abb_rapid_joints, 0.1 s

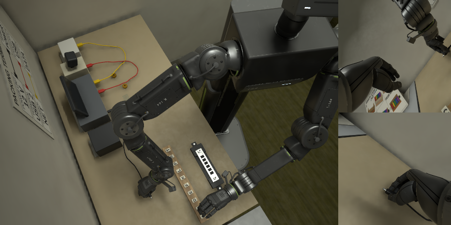R joints 45 66 -110 94 12 -59 156, 340 -464 37, 12 4 -99, 30 -95 0, 7, tips 12 29 104, 19 48 106, 4 49 105, -9 36 47, -18 35 42. L joints 41 -8 -95 47 -130 -25 164, 448 -263 142, 43 -64 -64, -6 69 -73, 9, tips 13 -28 105, 18 -50 106, 3 -50 106, -10 -51 102, -23 -52 92. Torso joints 867. Base. Camera 501 -409 1198, -41 7 -91, 16 99 1
T_ROB_R: MoveAbsJ [44.7,66.4,-109.9,93.6,12.0,-59.0,155.7], vmax, fine, tool0;
T_ROB_R: g_MoveTo 6.6;
T_ROB_R: Set_thumb [11.9,29.0,104.3];
T_ROB_R: Set_index [19.3,47.5,106.0];
T_ROB_R: Set_middle [4.5,48.8,104.6];
T_ROB_R: Set_ring [-8.7,35.5,46.7];
T_ROB_R: Set_little [-18.1,35.1,42.4];
T_ROB_L: MoveAbsJ [40.6,-7.8,-95.4,46.5,-129.9,-25.2,163.8], vmax, fine, tool0;
T_ROB_L: g_MoveTo 9.2;
T_ROB_L: Set_thumb [12.6,-28.4,104.7];
T_ROB_L: Set_index [17.7,-50.0,105.8];
T_ROB_L: Set_middle [3.4,-50.5,105.6];
T_ROB_L: Set_ring [-10.5,-50.5,102.4];
T_ROB_L: Set_little [-23.4,-51.8,92.0];
Set_torso [866.6];
Set_base [0.0,0.0,0.0];

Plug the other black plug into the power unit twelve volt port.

T_ROB_R: MoveAbsJ [43.8,68.1,-109.5,97.0,12.7,-61.9,158.3], vmax, fine, tool0;
T_ROB_R: g_MoveTo 0.0;
T_ROB_R: Set_thumb [15.2,51.3,94.5];
T_ROB_R: Set_index [17.4,34.4,100.5];
T_ROB_R: Set_middle [4.3,39.8,100.0];
T_ROB_R: Set_ring [-8.5,35.3,46.9];
T_ROB_R: Set_little [-17.7,35.1,42.3];
T_ROB_L: MoveAbsJ [40.4,-7.8,-95.5,47.2,-129.9,-24.9,163.4], vmax, fine, tool0;
T_ROB_L: g_MoveTo 9.0;
T_ROB_L: Set_thumb [12.8,-28.4,104.7];
T_ROB_L: Set_index [17.6,-50.0,105.8];
T_ROB_L: Set_middle [3.4,-50.4,105.5];
T_ROB_L: Set_ring [-10.5,-50.4,102.4];
T_ROB_L: Set_little [-23.3,-51.8,92.0];
Set_base [0.1,0.0,0.0];
